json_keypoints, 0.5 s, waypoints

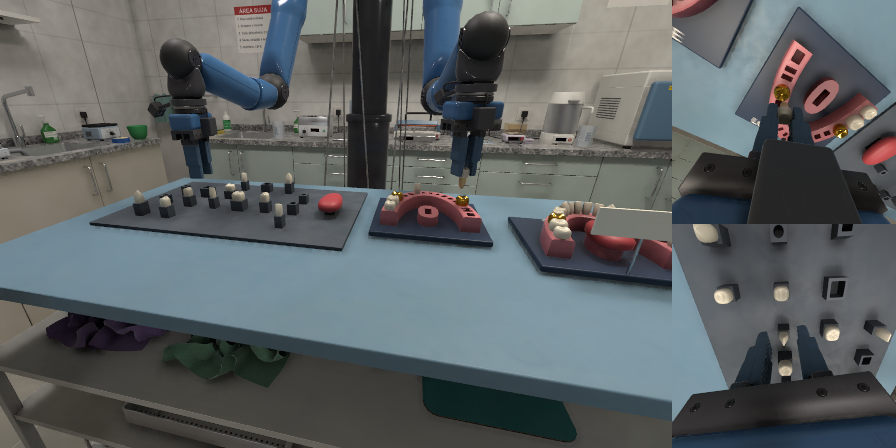R 553 -291 994, 0 1 -100, -99 -14 0, 33. L 518 271 1017, 1 0 -100, 41 -91 0, 18. Base. Camera 1162 164 1151, -90 -21 -38, -23 97 0
{"right": {"points": [552.9, -292.2, 1113.6, 579.1, -287.1, 993.7, 526.7, -294.6, 993.6]}, "left": {"points": [517.5, 270.6, 1137.1, 525.9, 253.9, 1017.1, 510.6, 288.1, 1017.1]}, "base": [0.0, 0.0, 0.000]}

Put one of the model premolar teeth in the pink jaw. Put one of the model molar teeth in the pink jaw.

{"right": {"points": [554.5, -339.6, 1113.7, 581.0, -339.1, 993.7, 528.0, -339.1, 993.7]}, "left": {"points": [518.3, 271.2, 1137.1, 522.3, 261.7, 1017.1, 514.3, 280.1, 1017.1]}, "base": [0.3, 0.2, 0.000]}
